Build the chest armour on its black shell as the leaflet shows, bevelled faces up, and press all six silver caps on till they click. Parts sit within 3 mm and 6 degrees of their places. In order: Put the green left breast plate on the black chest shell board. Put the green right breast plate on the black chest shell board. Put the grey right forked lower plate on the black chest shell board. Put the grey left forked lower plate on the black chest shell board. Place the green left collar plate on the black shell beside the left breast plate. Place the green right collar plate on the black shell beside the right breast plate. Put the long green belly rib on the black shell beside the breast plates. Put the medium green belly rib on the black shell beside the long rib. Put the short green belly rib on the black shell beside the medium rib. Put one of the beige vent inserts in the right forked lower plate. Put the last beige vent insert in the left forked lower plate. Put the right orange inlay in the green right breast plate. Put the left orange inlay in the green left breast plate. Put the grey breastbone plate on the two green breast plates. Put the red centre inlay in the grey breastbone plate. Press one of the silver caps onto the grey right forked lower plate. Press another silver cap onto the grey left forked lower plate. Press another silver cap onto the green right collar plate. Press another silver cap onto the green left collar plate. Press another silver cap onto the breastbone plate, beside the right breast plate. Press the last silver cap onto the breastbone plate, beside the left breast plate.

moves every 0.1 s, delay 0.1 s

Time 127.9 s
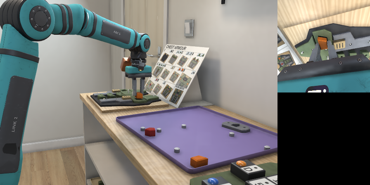C511 R498569576498600502407499464023

R499504499
R499504499501500500500
R499505499
R499505499
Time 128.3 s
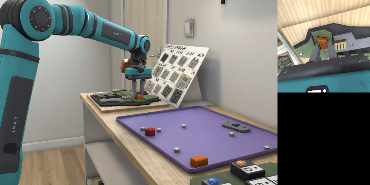C511 R498571576498600503407500464023

R499505499
R499505499
hold
hold
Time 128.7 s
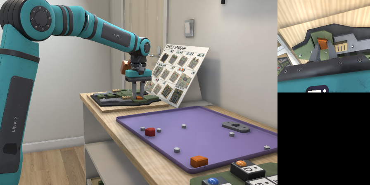C511 R498572576499600503407500464023

R499499499
hold
hold
hold
R499498499
hold
hold
hold
R499499499500500500515
R499499499500500500510
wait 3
